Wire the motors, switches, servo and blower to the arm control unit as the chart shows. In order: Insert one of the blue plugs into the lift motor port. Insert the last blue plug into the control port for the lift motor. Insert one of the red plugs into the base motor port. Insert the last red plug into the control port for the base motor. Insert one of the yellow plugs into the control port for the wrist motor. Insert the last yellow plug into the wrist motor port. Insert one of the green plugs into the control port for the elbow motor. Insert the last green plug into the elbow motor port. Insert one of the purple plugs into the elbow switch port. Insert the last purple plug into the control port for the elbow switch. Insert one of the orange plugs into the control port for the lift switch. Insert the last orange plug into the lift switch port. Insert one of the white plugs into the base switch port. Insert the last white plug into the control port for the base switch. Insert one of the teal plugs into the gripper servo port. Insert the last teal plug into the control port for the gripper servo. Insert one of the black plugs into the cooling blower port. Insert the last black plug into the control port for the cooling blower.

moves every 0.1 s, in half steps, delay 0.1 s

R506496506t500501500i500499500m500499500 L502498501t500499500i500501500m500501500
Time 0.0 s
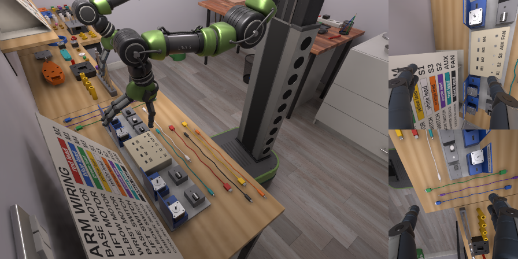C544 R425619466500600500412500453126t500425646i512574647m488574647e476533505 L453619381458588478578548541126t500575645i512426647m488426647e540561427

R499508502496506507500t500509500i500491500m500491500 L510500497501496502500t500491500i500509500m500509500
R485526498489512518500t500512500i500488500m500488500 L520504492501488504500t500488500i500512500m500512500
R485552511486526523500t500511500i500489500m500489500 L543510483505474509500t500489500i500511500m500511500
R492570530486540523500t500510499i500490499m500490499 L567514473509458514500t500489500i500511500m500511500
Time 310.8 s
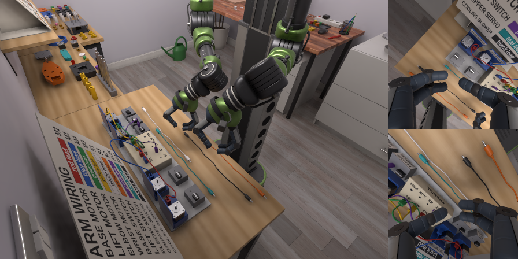C544 R494648409482598495597518515018t500482630i512517631m488517631e510585499 L517619354484596475405491529017t500518630i512483630m488484630e581584439

R552502547549442497500
R548508542549442497500
R543518537552444499500
R539524532554444500500
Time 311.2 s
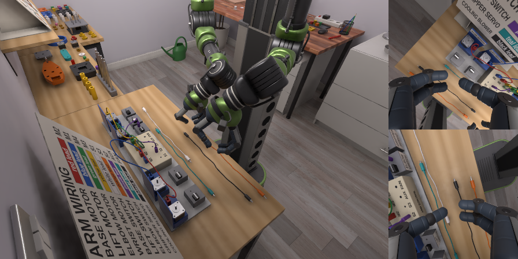C544 R503650417481596520585506552018t500482630i512517631m488517631e511585499 L517619354484596475405491529017t500518630i512483630m488484630e581584438

R538530528556446504500
R535534525556448504500
R530534522554452504500
R525534520549456504500
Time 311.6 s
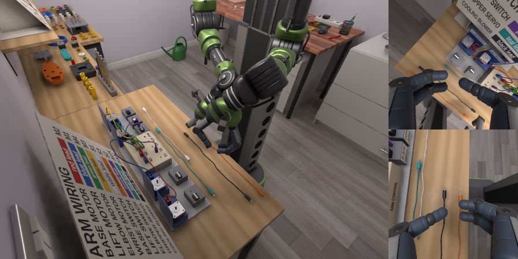C544 R508656421468584543565486575018t500482630i512517631m488517631e514583491 L517619354484596475405491529017t500518630i512483630m488484630e581584438

R520536517540464502500
R514536512530472501500
R509532510516484499500
R504526507508492500500
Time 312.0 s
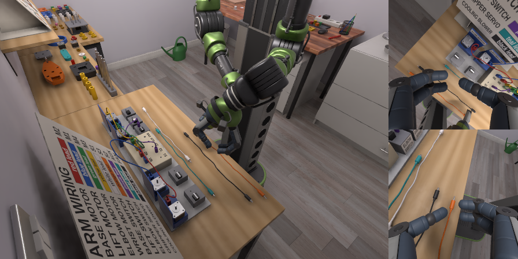C544 R510661423460576552553473580018t500482630i512517631m488517631e518581484 L517619354484596475405491529017t500518630i512483630m488484630e581584438

R502516506
hold
hold
hold
R497508505
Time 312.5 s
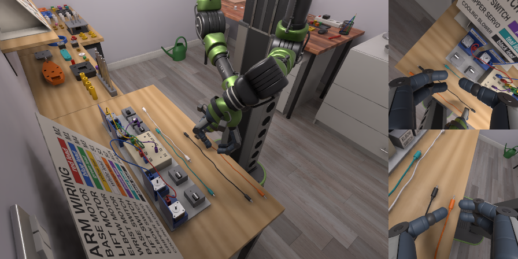C544 R510663423460575552552472581018t500482630i512517631m488517631e518581483 L517619354484596475405491529017t500518630i512483630m488484630e581584438

R493520511498502499500
R488534516
R486542521498504499500
R487544519
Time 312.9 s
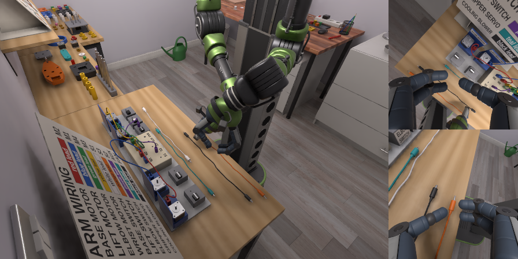C544 R508669426461576552553472580018t500482630i512517631m488517631e518581483 L517619354484596475405491529017t500518630i512483630m488484630e581584438

R491538513
R496528507500500500500
R499520504
hold
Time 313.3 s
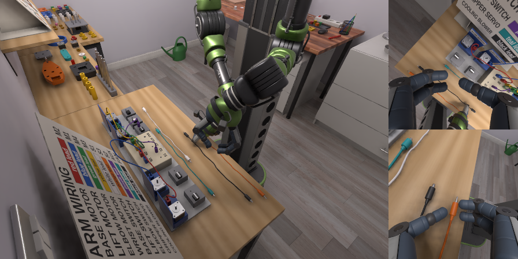C544 R508674427461576553553472580018t500483629i512517631m488517631e518580481 L517619354484596475405491529017t500518630i512483630m488484630e581584438

hold
hold
Rt500503501i500496500m500496500
Ri500495500m500495500
Rt500504501i500495500m500495500
